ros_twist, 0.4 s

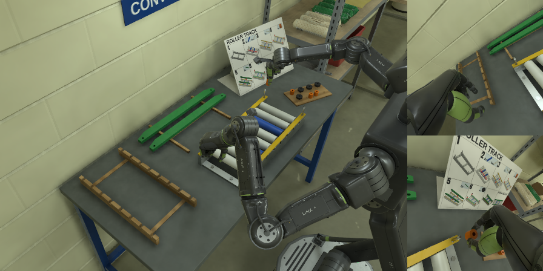R 640 -293 165, 0 0 -100, 64 -77 0, 6, tips 15 31 124, 16 61 125, 6 45 63, -10 42 56, -22 41 51. L 483 340 272, 0 0 -100, -99 -17 0, 17, tips 15 -24 125, 15 -69 126, 6 -43 74, -10 -40 66, -21 -39 60. Base. Camera -1 986 1156, 45 -55 -70, -77 -63 0

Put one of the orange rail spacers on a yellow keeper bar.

right_twist: {linear: {x: 0.017, y: 0.033, z: -0.022}, angular: {x: -0.01, y: 0.00, z: 0.00}}
right_gripper: {position: 0.000}
right_thumb: {thumb_x: 0.000, thumb_y: 0.000, thumb_z: 0.000}
right_index: {index_x: 0.000, index_y: 0.000, index_z: 0.000}
right_middle: {middle_x: 0.000, middle_y: 0.000, middle_z: 0.000}
right_ring: {ring_x: 0.000, ring_y: 0.000, ring_z: 0.000}
right_little: {little_x: 0.000, little_y: 0.000, little_z: 0.000}
left_twist: {linear: {x: 0.000, y: 0.000, z: 0.000}, angular: {x: 0.00, y: 0.00, z: 0.00}}
left_gripper: {position: 0.017}
left_thumb: {thumb_x: 0.000, thumb_y: 0.000, thumb_z: 0.000}
left_index: {index_x: 0.000, index_y: 0.000, index_z: 0.000}
left_middle: {middle_x: 0.000, middle_y: 0.000, middle_z: 0.000}
left_ring: {ring_x: 0.000, ring_y: 0.000, ring_z: 0.000}
left_little: {little_x: 0.000, little_y: 0.000, little_z: 0.000}
cmd_vel: {linear: {x: 0.000, y: 0.000}, angular: {z: 0.000}}
